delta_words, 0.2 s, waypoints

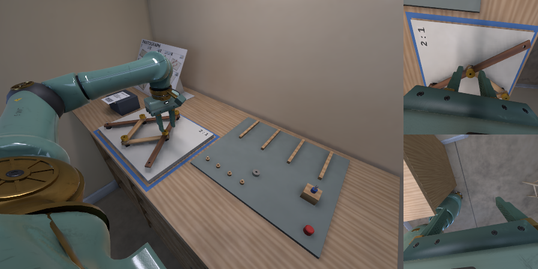R 537 213 -200, 0 100 0, 73 0 -69, 110. L -128 365 495, 0 100 0, -78 0 -62, 36. Base. Camera 1311, 0 63 77, 100 0 0

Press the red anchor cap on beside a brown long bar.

R right 0 L right 34 up 3 near 28 ccw 9 B500500500
